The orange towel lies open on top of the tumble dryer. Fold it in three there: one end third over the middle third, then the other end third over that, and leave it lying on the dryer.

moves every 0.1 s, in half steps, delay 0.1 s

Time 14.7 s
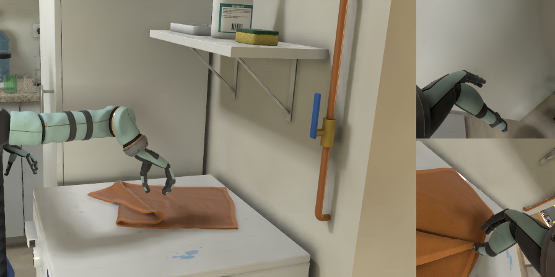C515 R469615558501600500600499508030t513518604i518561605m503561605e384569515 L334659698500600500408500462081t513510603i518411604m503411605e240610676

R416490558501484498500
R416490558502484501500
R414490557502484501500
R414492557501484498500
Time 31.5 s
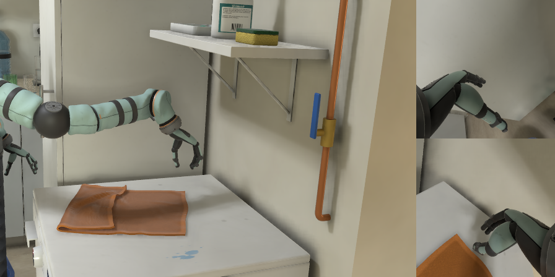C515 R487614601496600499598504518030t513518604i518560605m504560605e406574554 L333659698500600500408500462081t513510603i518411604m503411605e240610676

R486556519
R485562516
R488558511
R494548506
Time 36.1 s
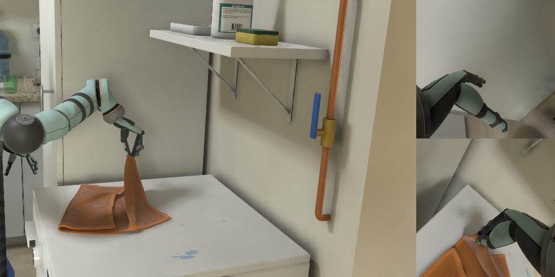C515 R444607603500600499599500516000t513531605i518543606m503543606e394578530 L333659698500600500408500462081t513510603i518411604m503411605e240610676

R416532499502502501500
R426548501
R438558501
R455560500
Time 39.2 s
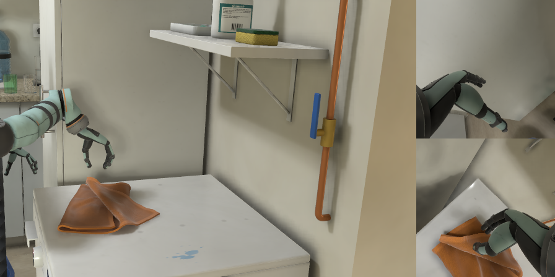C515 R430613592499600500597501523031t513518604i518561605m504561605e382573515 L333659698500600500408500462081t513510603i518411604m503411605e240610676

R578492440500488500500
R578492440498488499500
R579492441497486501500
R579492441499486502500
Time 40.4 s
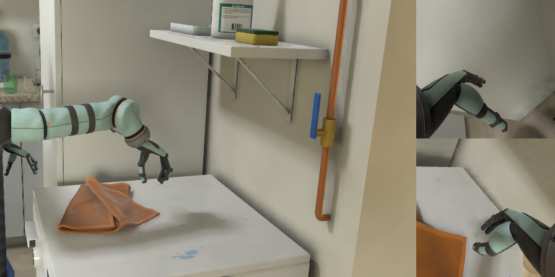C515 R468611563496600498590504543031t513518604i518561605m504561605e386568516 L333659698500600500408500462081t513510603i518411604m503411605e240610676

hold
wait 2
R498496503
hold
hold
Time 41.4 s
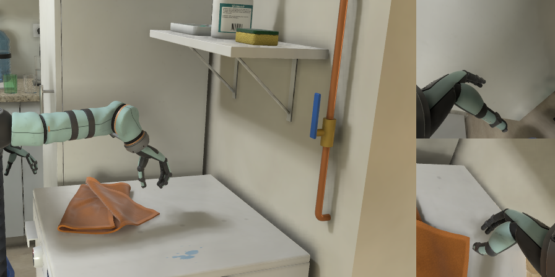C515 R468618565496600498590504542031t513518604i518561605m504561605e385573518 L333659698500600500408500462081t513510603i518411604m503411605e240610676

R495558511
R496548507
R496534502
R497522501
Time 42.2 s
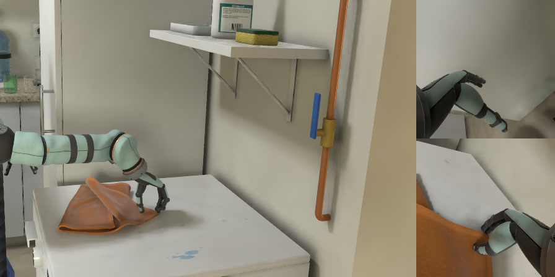C515 R467633567496600498591504542031t513518604i518561605m504561605e384580521 L333659698500600500408500462081t513510603i518411604m503411605e240610676

hold
R497498501
R497500501t500502500i500497500m500498500
R496500500t500504500i500495500m500496500
R494500498t500504500
R492500497t500504500i500495500m500496500
R490500496t500504500i500495500m500496501
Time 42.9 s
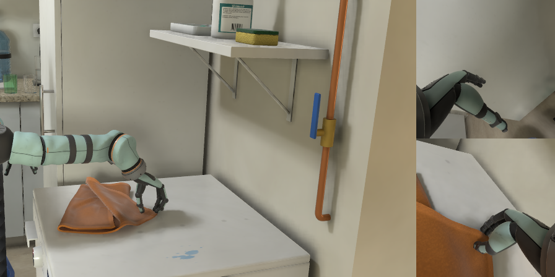C515 R466633566497600498591504542022t513522604i518556605m504557604e384580520 L333659698500600500408500462081t513510603i518411604m503411605e240610676

R490500496t500504500i500495500
R492502497t500503500i500495500m500496501
R492502497t500503500i500495500m500496500
R490502496t500503500i500495500m500496500
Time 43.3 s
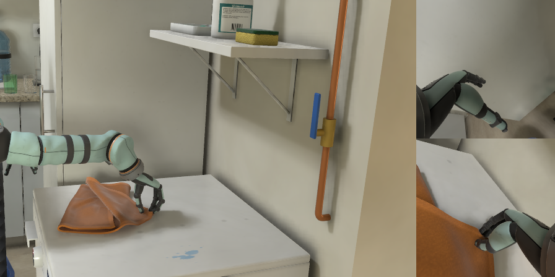C515 R465633566497600498591504542013t513526604i518551605m504552605e383580519 L333659698500600500408500462081t513510603i518411604m503411605e240610676

R490502496t500503501i500494500m500496501
R492502497t500503501i500494500m500496501
R494502498t500503500i500494499m500496500
Rt500505500i500493499m500495500
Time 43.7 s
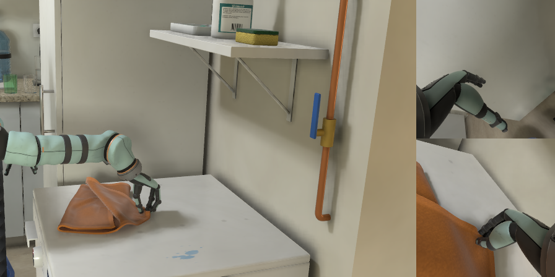C515 R463633565497600498591504542004t513530605i518545606m504547605e382580518 L333659698500600500408500462081t513510603i518411604m503411605e240610676

Rt500506500i500493498m500495500
Rt500502499m500495500
Rt501510497i499493498m500497499
Rt502523491i498485494m500492496
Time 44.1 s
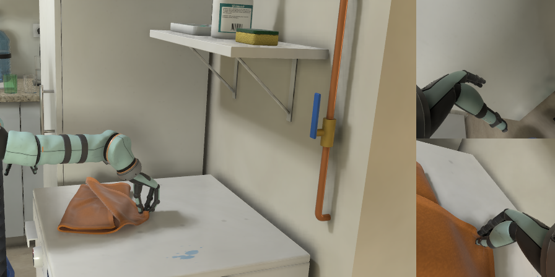C515 R463633565497600498591504542002t512529605i519543606m503544606e382580518 L333659698500600500408500462081t513510603i518411604m503411605e240610676

Rt504534484i497479489m501489494
Rt505536481i498477487m501489493
R498506499
hold
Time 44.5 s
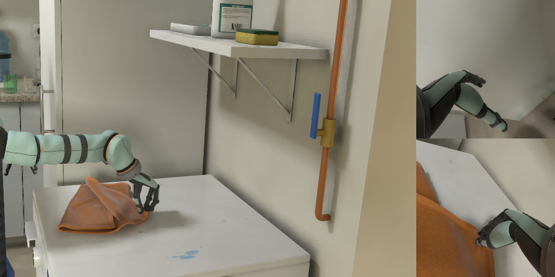C515 R463633565497600498591504542001t513530605i518542606m506544605e382580518 L333659698500600500408500462081t513510603i518411604m503411605e240610676

R500494500i497477488
R496482500
R489466495
R481444493501500498500
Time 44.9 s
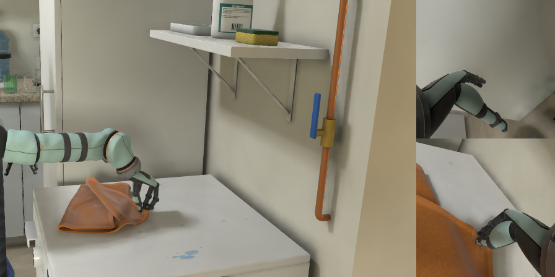C515 R463631565496600498591504542001t513530605i518542605m506545606e382579517 L334659698500600500408500462081t513510603i518411604m503411605e240610676

R471426489
R460422482501498498500
R449424475
R439436469
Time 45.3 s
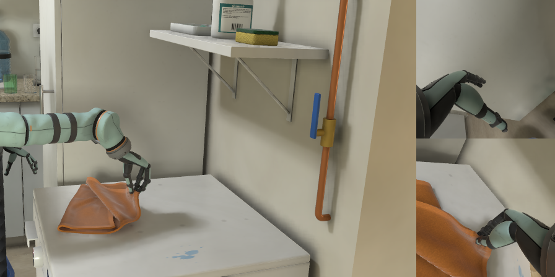C515 R456616561498600499591502542001t513530605i518542605m506545606e378568510 L333659698500600500408500462081t513510603i518411604m503411605e240610676

R431450464500498500500e443414455
R425466462e433422460 Le500504500
R421484464502496501500e425452465 Le500500500
R419504463
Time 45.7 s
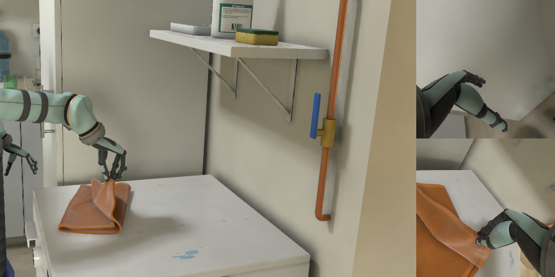C515 R441607553499600499590502543001t513530605i518542605m506545606e365551500 L333659698500600500408500462081t513510603i518411604m503411605e240610676

R422524463501498498500
R432542465
R444558469
R461562480500498500500
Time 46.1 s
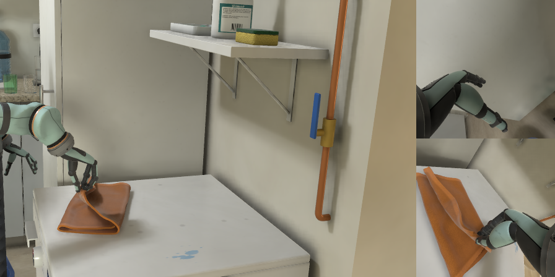C515 R425615545500600500589500545001t513530605i518542605m506545606e347556494 L333659698500600500408500462081t513510603i518411604m503411605e240610676

R476558490
R486546496
R489534498
R494518498
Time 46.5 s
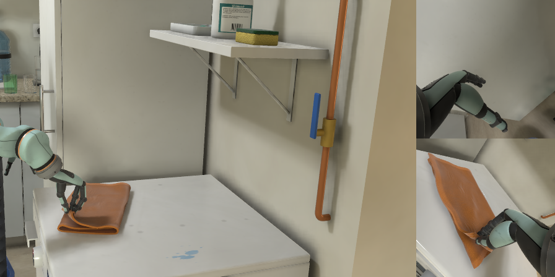C515 R420628542500600500589500546001t513530605i518542605m506545606e339565494 L333659698500600500408500462081t513510603i518411604m503411605e240610676

hold
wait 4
R501498503
hold
R502496501
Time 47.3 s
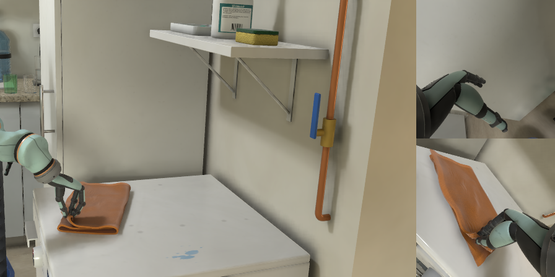C515 R420629542500600500589500546001t513530605i518542605m506545606e339566494 L333659698500600500408500462081t513510603i518411604m503411605e240610676

hold
hold
Rt504535482i497478488m498488494
Rt503525488i498487493m498494496
Rt500505497i499504499m497506499
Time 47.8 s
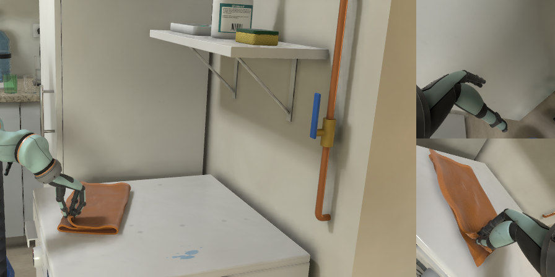C515 R420629542500600500589500546001t513530605i518542606m506545606e340565494 L333659698500600500408500462081t513510603i518411604m503411605e240610676

Rt500489500i500515501m499515500
Rt500486500i500518500m498515500
Rt501484500i500517499m499513500
Rt500493500i500507499m499505500
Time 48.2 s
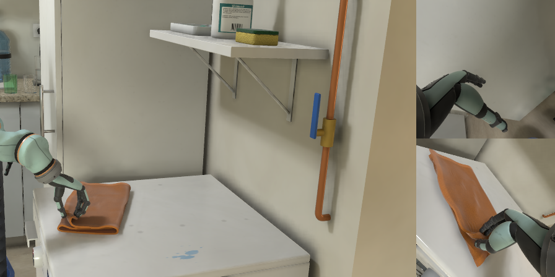C515 R420629542500600500589500546028t513519605i518559606m503560605e340565494 L333659698500600500408500462081t513510603i518411604m503411605e240610676

Rm500501500
Rt500501500
R496496502i500499500
R494496501
R493494500
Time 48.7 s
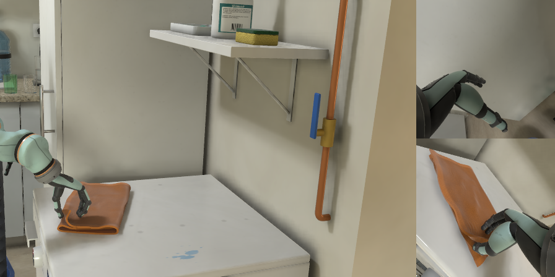C515 R420629542500600500589500546031t513518605i518561605m503561605e339565494 L333659698500600500408500462081t513510603i518411604m503411605e240610676

R488490500
R488474500
R489454498
R487436494
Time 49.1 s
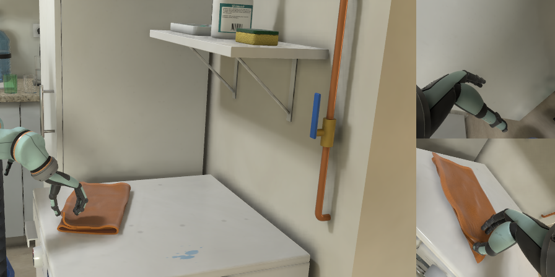C515 R418626542500600500589500546031t513518604i518561605m503561605e337563494 L333659698500600500408500462081t513510603i518411604m503411605e240610676

R485424490
R487420483500510500500e468478494
R489424476500522500500e463502498
R493434474500524500500e469508500
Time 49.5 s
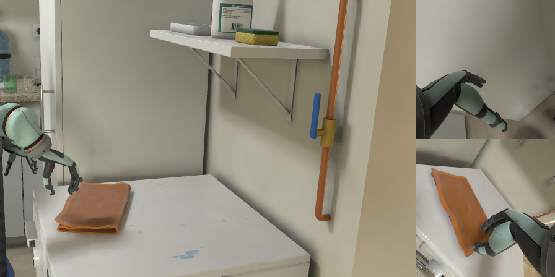C515 R415611539500600500590500543031t513518604i518561605m503561605e332556492 L333659698500600500408500462081t513510603i518411604m503411605e240610676

R495442473500520500500e480512502
R498452477500516500500e487506501
R498464485500512500500e490506501
R498478492e494506501
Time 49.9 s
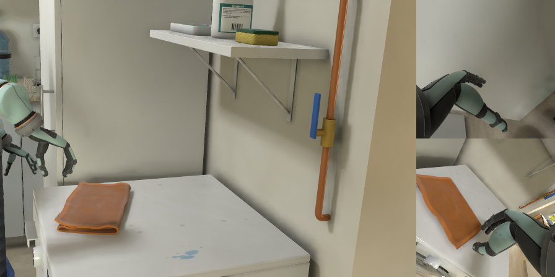C515 R414598533500600500596499528031t513518604i518561605m503561605e326558493 L333659698500600500408500462081t513510603i518411604m503411605e240610676

R498492499499502502500e500504500
hold
hold
hold
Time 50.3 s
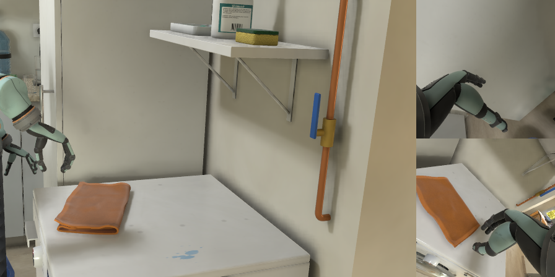C515 R413596532500600500597500525031t513518604i518561605m503561605e326559493 L333659698500600500408500462081t513510603i518411604m503411605e240610676

hold
hold
hold
hold
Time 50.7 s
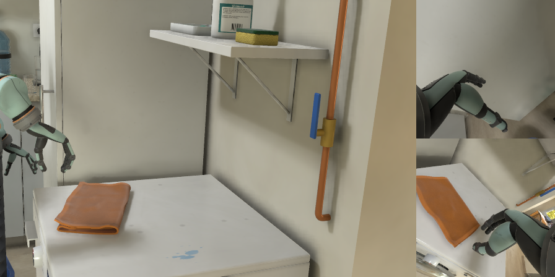C515 R413596532500600500597500525031t513518604i518561605m503561605e326559493 L333659698500600500408500462081t513510603i518411604m503411605e240610676

hold
hold
hold
hold
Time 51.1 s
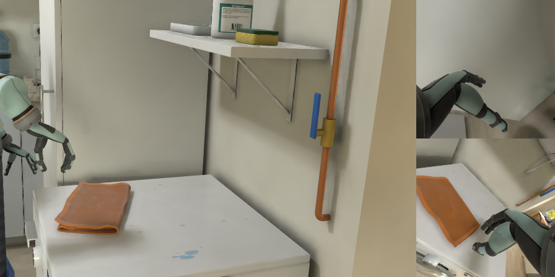C515 R413596532500600500597500525031t513518604i518561605m503561605e326559493 L333659698500600500408500462081t513510603i518411604m503411605e240610676

done
